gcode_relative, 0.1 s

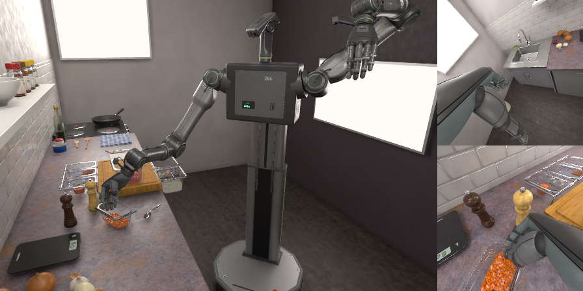R 712 -513 53, 62 18 -76, -9 -95 -29, 1, tips 18 45 147, 25 65 148, 5 62 149, -15 60 144, -33 62 130. L 442 406 637, 0 0 -100, -100 0 0, 114, tips 18 13 147, 25 -124 148, 5 -124 149, -15 -125 145, -33 -123 122. Camera 1582 399 722, -87 -37 -32, -39 92 0

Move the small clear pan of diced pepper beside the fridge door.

T1 G91 G1 X-0.2 Y1.0 Z7.3 A0.0 B0.0 C0.0 S0.0
T1 M100 (thumb) -0.5 -1.7 0.6
